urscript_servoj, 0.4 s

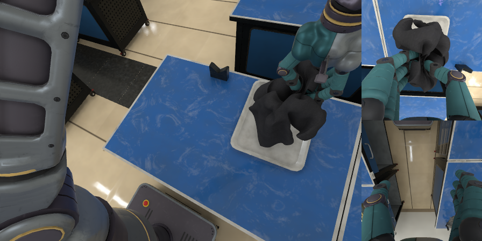R joints -38 51 -18 81 -5 59 -62, 713 116 348, 0 0 -100, 0 100 0, 202, tips 0 -119 232, 37 116 235, 0 116 235, -37 116 235. L joints 61 23 6 90 -18 52 -42, 396 807 302, 0 0 -100, -100 -7 0, 13, tips 0 20 229, 37 -18 232, 0 -21 233, -37 -24 234. Torso joints 236. Camera 338 351 867, -39 30 -87, 85 48 -22
servoj([-0.6572, 0.8880, -0.3157, 1.4058, -0.0850, 1.0233, -1.0859]) # right
rq_move(0) # right
set_thumb([0.000, -0.119, 0.232]) # right
set_index([0.037, 0.116, 0.235]) # right
set_middle([0.000, 0.116, 0.235]) # right
set_ring([-0.037, 0.116, 0.235]) # right
servoj([1.0578, 0.3930, 0.1096, 1.5703, -0.3081, 0.9098, -0.7359]) # left
rq_move(238) # left
set_thumb([0.000, 0.020, 0.229]) # left
set_index([0.037, -0.018, 0.232]) # left
set_middle([0.000, -0.021, 0.233]) # left
set_ring([-0.037, -0.024, 0.234]) # left
set_torso([0.236])

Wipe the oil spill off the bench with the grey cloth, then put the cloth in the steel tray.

servoj([-0.6568, 0.8881, -0.3155, 1.4053, -0.0847, 1.0241, -1.0862]) # right
servoj([1.0436, 0.4250, 0.0998, 1.5970, -0.3223, 0.8508, -0.7099]) # left
rq_move(255) # left
set_thumb([0.000, 0.005, 0.223]) # left
set_index([0.037, -0.013, 0.230]) # left
set_middle([0.000, -0.013, 0.231]) # left
set_ring([-0.037, -0.013, 0.230]) # left
